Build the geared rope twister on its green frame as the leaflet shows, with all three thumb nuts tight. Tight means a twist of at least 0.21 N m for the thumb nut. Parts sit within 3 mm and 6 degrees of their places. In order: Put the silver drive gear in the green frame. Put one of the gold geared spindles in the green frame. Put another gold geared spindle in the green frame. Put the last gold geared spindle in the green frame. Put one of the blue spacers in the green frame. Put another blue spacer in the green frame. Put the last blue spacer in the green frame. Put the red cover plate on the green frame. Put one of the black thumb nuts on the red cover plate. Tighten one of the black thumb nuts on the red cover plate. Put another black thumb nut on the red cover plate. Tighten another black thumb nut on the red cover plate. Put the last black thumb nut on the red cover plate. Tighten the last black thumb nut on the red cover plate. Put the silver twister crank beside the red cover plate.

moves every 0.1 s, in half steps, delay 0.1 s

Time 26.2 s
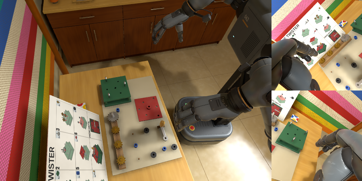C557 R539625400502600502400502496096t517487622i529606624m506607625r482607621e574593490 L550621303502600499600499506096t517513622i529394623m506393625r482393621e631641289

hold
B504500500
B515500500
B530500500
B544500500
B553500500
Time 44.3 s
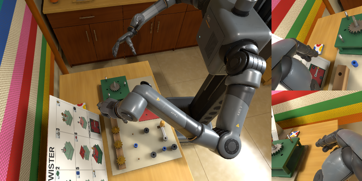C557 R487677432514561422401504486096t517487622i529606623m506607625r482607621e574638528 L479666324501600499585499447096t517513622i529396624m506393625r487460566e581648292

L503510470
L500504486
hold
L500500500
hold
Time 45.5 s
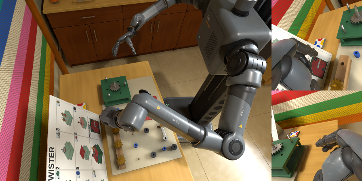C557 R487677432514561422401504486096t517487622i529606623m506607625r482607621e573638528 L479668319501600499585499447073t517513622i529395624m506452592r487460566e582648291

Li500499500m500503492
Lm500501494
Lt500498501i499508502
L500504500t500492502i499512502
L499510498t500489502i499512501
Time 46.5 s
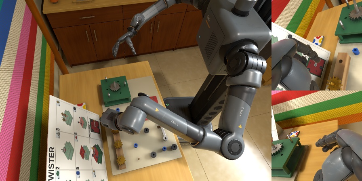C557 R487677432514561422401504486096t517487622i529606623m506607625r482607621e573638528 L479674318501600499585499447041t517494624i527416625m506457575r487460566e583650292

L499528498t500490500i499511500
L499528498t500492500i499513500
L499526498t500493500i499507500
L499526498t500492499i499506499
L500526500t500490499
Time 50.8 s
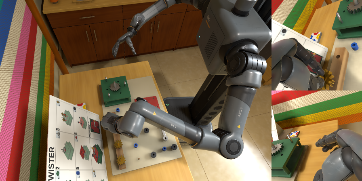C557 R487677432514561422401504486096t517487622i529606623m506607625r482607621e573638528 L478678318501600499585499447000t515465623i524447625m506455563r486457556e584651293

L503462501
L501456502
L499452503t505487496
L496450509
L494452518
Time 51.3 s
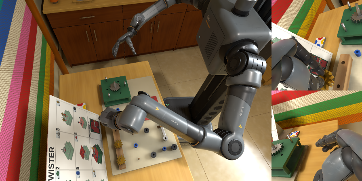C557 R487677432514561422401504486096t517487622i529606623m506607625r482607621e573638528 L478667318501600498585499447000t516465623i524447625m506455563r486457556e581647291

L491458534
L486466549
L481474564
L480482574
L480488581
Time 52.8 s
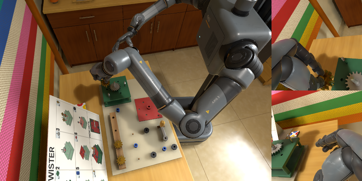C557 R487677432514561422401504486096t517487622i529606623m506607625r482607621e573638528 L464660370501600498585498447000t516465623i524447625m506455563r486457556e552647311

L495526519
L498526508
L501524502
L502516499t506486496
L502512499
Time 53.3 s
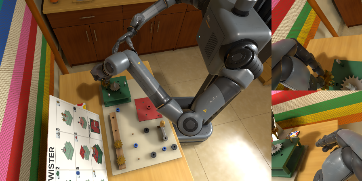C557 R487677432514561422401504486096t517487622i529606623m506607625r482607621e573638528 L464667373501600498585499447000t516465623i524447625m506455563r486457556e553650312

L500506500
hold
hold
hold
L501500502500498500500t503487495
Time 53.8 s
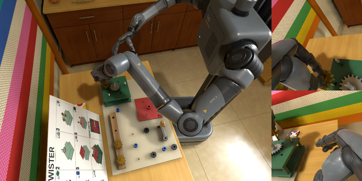C557 R487677432514561422401504486096t517487622i529606623m506607625r482607621e573638528 L464668373501600499585499447000t518464624i524447625m506455563r486457556e553650312

L501504502501494502500
L501510502504490502500
L501512502504490502500
L503510501502490503500
L503510501502490503500
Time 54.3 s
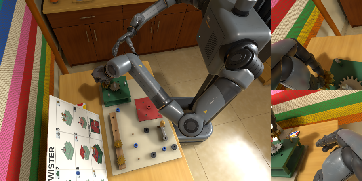C557 R487677432514561422401504486096t517487622i529606623m506607625r482607621e573638528 L464670373499600501589501454000t517464623i524447625m506455563r486457556e555653312

L501506502
L498504501501496502500
hold
hold
hold
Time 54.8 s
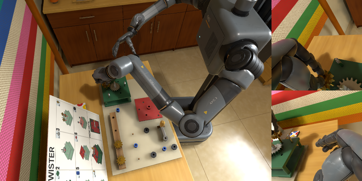C557 R487677432514561422401504486096t517487622i529606623m506607625r482607621e573638528 L464672373497600502590503457000t517464623i524447625m506455563r486457556e556654313

L502500499501498502500
L502502499502496503500
L502504499
L500504500
L500506500
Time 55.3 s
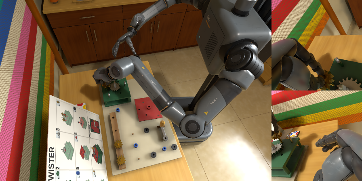C557 R487677432514561422401504486096t517487622i529606623m506607625r482607621e573638528 L464672373496600503591505459000t517464623i524447625m506455563r486457556e557655312

L500508500
L500510500
L502512499
L502512499
L500512500
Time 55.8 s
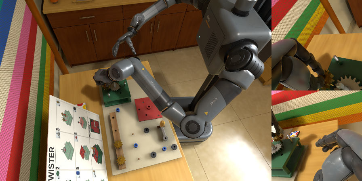C557 R487677432514561422401504486096t517487622i529606623m506607625r482607621e573638528 L464675373496600503591505459000t517464623i524447625m506455563r486457556e558656312

L500510500
L500508500
hold
hold
hold
L501502502
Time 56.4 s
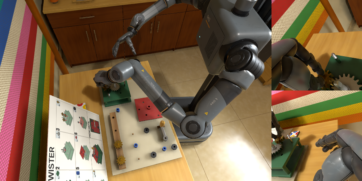C557 R487677432514561422401504486096t517487622i529606623m506607625r482607621e573638528 L464677373496600503591505459000t517464623i524447625m506455563r486457556e558657313

L501504502
L502506499
L502508499
L500508500
L500508500
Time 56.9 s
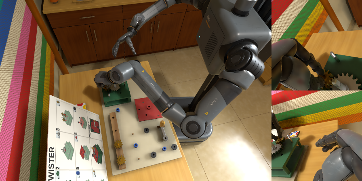C557 R487677432514561422401504486096t517487622i529606623m506607625r482607621e573638528 L464679373496600503591505459000t517464623i524447625m506455563r486457556e559657313

L500508500
L500506500
L500502500
L502500499
hold
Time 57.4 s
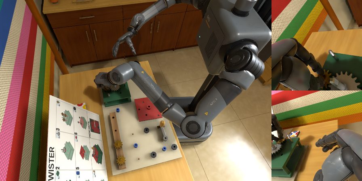C557 R487677432514561422401504486096t517487622i529606623m506607625r482607621e573638528 L464681373496600503591505459000t517464623i524447625m506455563r486457556e559658313

hold
L500500500t502490497i499510496
Lt501497499i500503499
Lt500501500i500499500
Lt500501500i500499500
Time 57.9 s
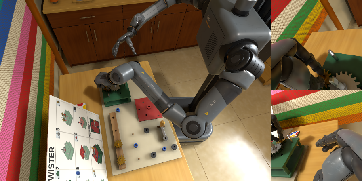C557 R487677432514561422401504486096t517487622i529606623m506607625r482607621e573638528 L464681373496600503591505459000t517465623i524446625m506455563r486457556e559658313

Lt500502500i500498500
Lt500502500i500498500
Lt501506500i501493499m500500502r500501502
Lt500508500i501490499m500501506r500501505
Lt500505500i501492500m500502507r500501505
Lt500501500m500501507r500501506
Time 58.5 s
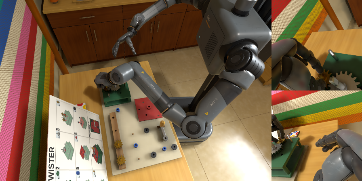C557 R487677432514561422401504486096t517487622i529606623m506607625r482607621e573638528 L464681373496600503591505459009t517473623i525437624m506456567r487459560e559658313

Lm500500506r500501505
Lr500501504
hold
Lm500500501r500500501
Lr500500501
L500496500
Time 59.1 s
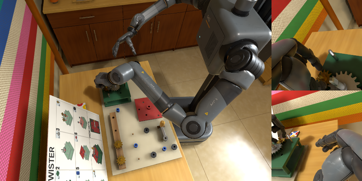C557 R487677432514561422401504486096t517487622i529606623m506607625r482607621e573638528 L464681373496600503591505459010t517472623i525435625m506457574r487460566e559658313

L500480500
L500462500
L500450493
L500444486
L503448470
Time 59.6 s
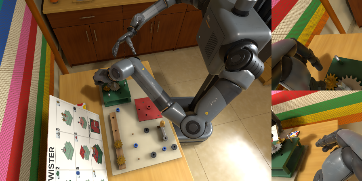C557 R487677432514561422401504486096t517487622i529606623m506607625r482607621e573638528 L464671372496600503591505459010t517472623i525435625m506457574r487460567e557654312

L506456456499498498500t500501501i500499500
L512470443499492498500
L516484434501484497500t500501500
L522498430501480497500
L524504429499478498500
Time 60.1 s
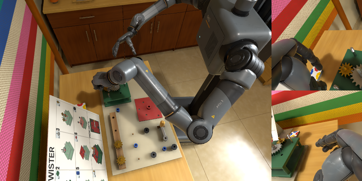C557 R487677432514561422401504486096t517487622i529606623m506607625r482607621e574638528 L467664356497600502595504468012t517473624i525434625m506457574r487460567e563652304

L524506429498478497500
L524506429498478497500
L524506429499478498500
L524506429499478498500
L523506427498478497500
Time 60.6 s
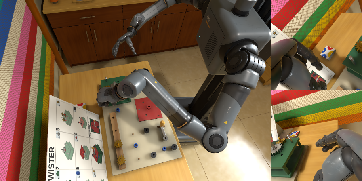C557 R487677432514561422401504486096t517487622i529606623m506607625r482607621e573638528 L474666337498600501599502489012t517473623i525434625m506457574r487460567e574652297

L522506430498478497500
L522506430498478497500
L523508427498478497500
L522514430499478498500
L520522434499480498500
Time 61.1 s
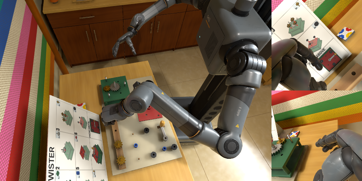C557 R487677432514561422401504486096t517487622i529606623m506607625r482607621e574638528 L480668318501600500600499509012t517473623i525434625m506457574r487460567e585651293

L514530439
L510534447
L508538455
L509538461
L507530470
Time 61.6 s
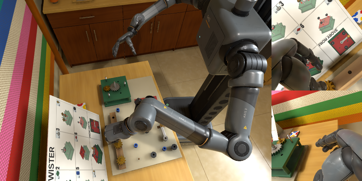C557 R487677432514561422401504486096t517487622i529606623m506607625r482607621e574638528 L483677304501600500599499514012t517473623i525434625m506457574r487460567e592652292

L505522478
L502512487
hold
L500500500
hold
hold
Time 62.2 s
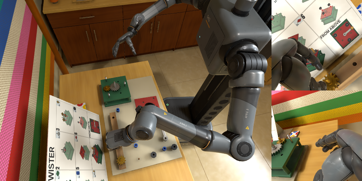C557 R487677432514561422401504486096t517487622i529606623m506607625r482607621e573638528 L484680301501600499599499514012t517473623i525434625m506457574r487460567e594653292

L501504502
L501510502
L500518500
L500522500
L500522500
L500518500
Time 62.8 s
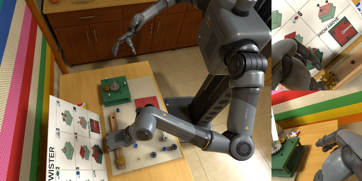C557 R487677432514561422401504486096t517487622i529606623m506607625r482607621e573638528 L484684301501600499599499514012t517473623i525434625m506457574r487460567e595654293

L500514500
L500510500
hold
hold
hold
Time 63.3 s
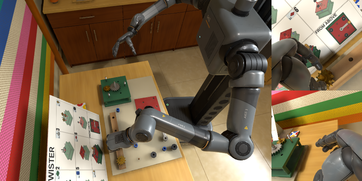C557 R487677432514561422401504486096t517487622i529606623m506607625r482607621e573638528 L484687301501600499599499514012t517473623i525434625m506457574r487460567e595655293

Lt500495500i499506500
hold
Li499506500
Lt500496500i499507499
Lt500496500i499506499
Lt500496500i499506500
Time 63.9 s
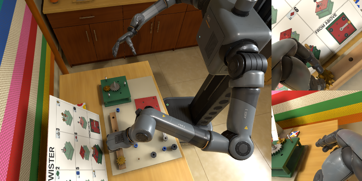C557 R487677432514561422401504486096t517487622i529606623m506607625r482607621e573638528 L484687301501600499599499514000t517467624i524444625m506457574r487460567e595655293

Lt500496500i500504500
Lt500499500
Lt501495499i500504498r500500499
Lt501490497i499509496m500500497r500500497
Lt502487495i499512494
Lm500500497r500500497
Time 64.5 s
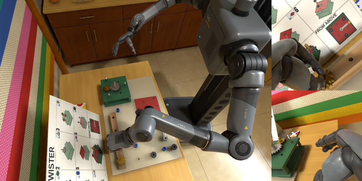C557 R487677432514561422401504486096t517487622i529606623m506607625r482607621e573638528 L484687301501600499599499514000t516465624i524447625m506457573r487460565e595655293

Lt503487496i499512495m500500497r500500497
Lt503490497i499510496m500500497r500500497
Lt503494499i500506498m500500497r500500497
Lt503495499i500505498m500500497r500500497
Lm500500497r500499498
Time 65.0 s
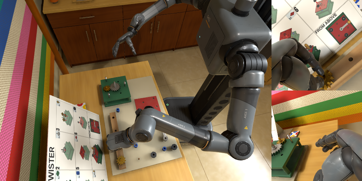C557 R487677432514561422401504486096t517487622i529606623m506607625r482607621e573638528 L484687301501600499599499514000t516464623i524447624m506456568r487460560e595655293

L500498500m500499498
L501496502r500498499
L501490502
L500488500
L500484500
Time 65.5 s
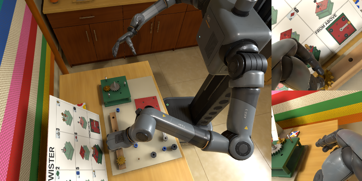C557 R487677432514561422401504486096t517487622i529606623m506607625r482607621e573638528 L484686301501600499599499514000t516465623i524446624m506456566r487458558e595655293

L502480499
L502476499t502493498i500507498
L500474500t502492498i499508497m500500499
L500472500t502491498i499509497r500500499
L500470500t502489497i499510496m500500498
